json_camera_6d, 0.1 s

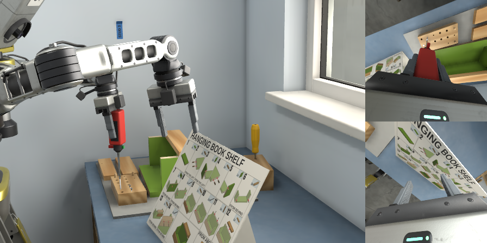R -8 21 1301, 19 95 26, 95 -12 -28, 72. L -208 35 1608, 18 97 17, 29 -22 93, 42. Base. Camera 613, -3 -98 -22
{"right": {"position": [-0.008, 0.021, 1.301], "rotation": [0.235, -0.305, 0.923, 0.953, -0.117, -0.281], "gripper": 0.072}, "left": {"position": [-0.208, 0.035, 1.608], "rotation": [-0.939, 0.121, 0.322, 0.292, -0.217, 0.932], "gripper": 0.042}, "base": [0.000, 0.000, 0.000]}

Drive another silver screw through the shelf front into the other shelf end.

{"right": {"position": [-0.008, 0.021, 1.301], "rotation": [0.234, -0.305, 0.923, 0.953, -0.118, -0.281], "gripper": 0.072}, "left": {"position": [-0.208, 0.014, 1.603], "rotation": [-0.939, 0.121, 0.322, 0.292, -0.218, 0.932], "gripper": 0.032}, "base": [0.000, 0.000, 0.000]}
